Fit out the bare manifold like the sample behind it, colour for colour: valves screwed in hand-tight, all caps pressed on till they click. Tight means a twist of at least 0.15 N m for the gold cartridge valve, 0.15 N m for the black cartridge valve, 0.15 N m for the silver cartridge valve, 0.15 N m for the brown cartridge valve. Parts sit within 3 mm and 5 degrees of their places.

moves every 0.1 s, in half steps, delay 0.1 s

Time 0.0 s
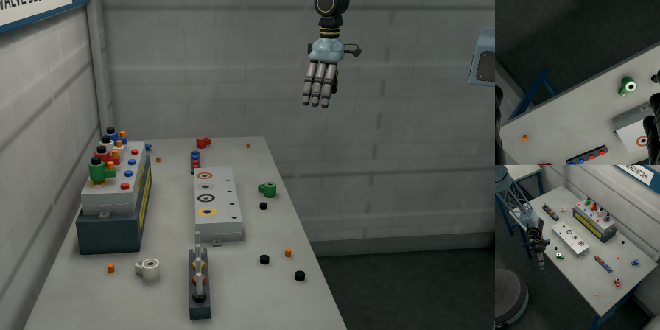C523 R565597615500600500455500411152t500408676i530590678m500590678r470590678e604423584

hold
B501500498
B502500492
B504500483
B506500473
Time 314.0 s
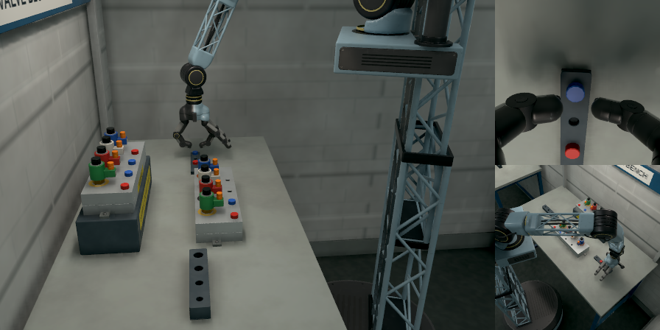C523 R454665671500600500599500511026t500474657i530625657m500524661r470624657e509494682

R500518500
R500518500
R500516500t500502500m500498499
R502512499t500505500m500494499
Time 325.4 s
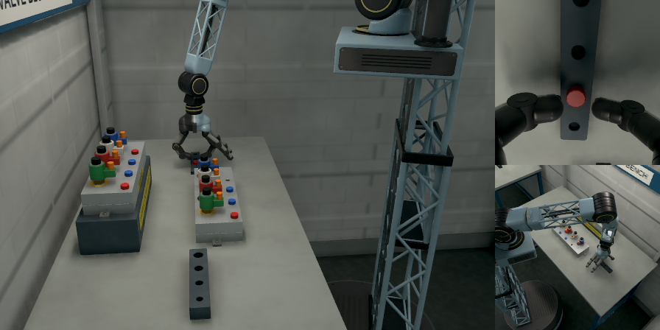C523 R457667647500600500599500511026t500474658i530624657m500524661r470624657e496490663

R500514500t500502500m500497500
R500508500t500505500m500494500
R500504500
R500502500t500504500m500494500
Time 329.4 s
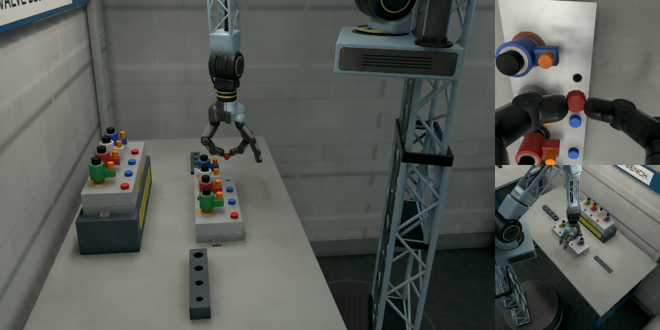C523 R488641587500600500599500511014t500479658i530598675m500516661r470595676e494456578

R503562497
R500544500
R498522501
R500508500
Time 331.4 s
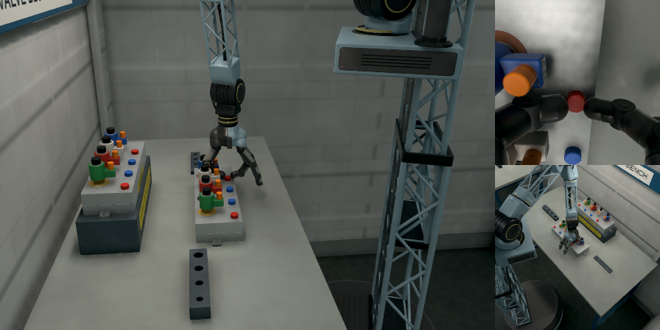C523 R489657586500600500599500511014t500479658i530595676m500516660r470595676e488475563

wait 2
R502500501t500510494m500485492
Rt500504498m500493497
Rt500499500m500500501
Rm500501500
R501500502t500499500m500502500
R501496502t500501500m500501500
R501482502t500499500m500502500
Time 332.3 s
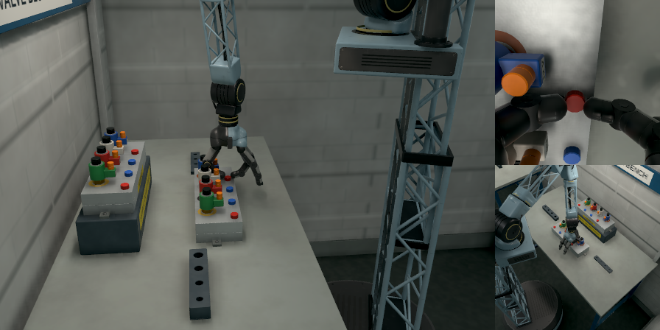C523 R489657586500600500599500511015t500478658i530595676m500516661r470595676e488475563

R502462501t500495500m500505500
R506434500t500492499i500514493m500509499r500514493
R511410501t500490500i500520489m500511499r500517491
R518398504t500490500i500522486m500512500r500521488
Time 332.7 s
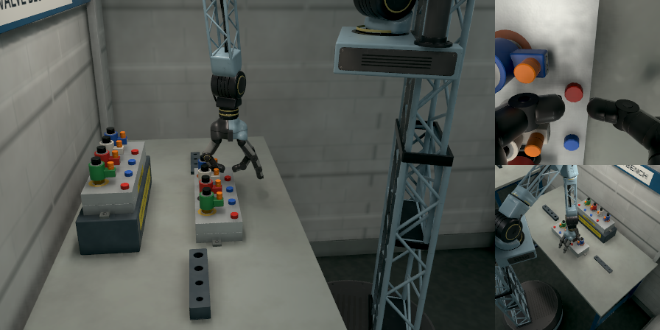C523 R489650586500600500599500511023t500474658i530597675m500521660r470597675e491467566

R522396507t500489503i500516489m500512502r500517488
R524402504t500489508i500511491m500512507r500513490
R521412503t500491509i500507494m500509509
R519432503t500496505
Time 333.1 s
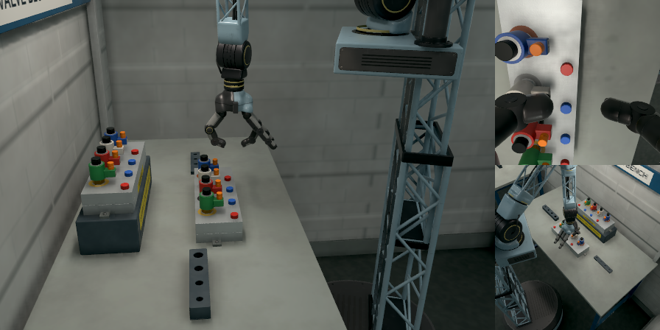C523 R494628587499600500599501511049t500462661i530622660m500535662r470619662e502444579

R515456502t500499502i500505496r500505496
R510478499i500505496r500504496
R504492499t500498501r500503497
Rt500500499i500503497
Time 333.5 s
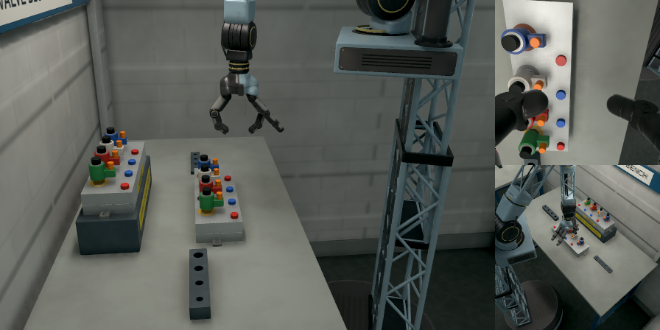C523 R497618587499600500599501511059t500458667i530622660m500541669r470623658e509433591

hold
Rt500501499
hold
hold
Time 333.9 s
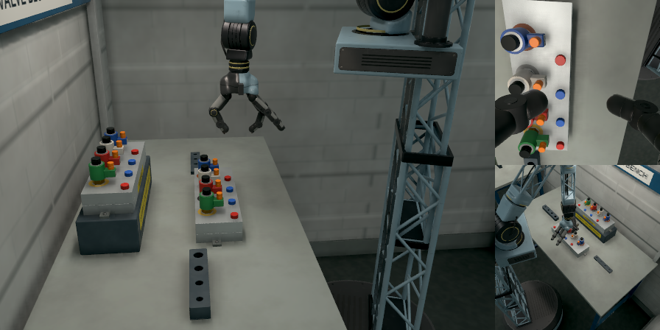C523 R497618587500600500599500511060t500458667i530625657m500541669r470625657e509433592

hold
hold
hold
hold
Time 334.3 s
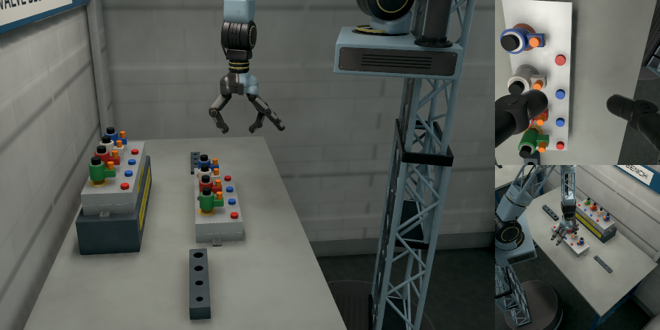C523 R497618587500600500599500511060t500458667i530625657m500541669r470625657e509433593

hold
hold
hold
hold
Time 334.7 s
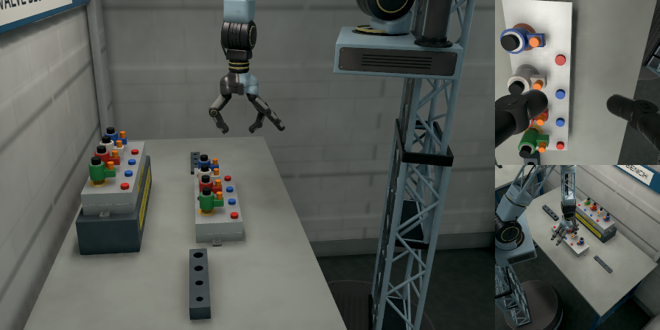C523 R497618587500600500599500511060t500458667i530625657m500541669r470625657e509433593

done
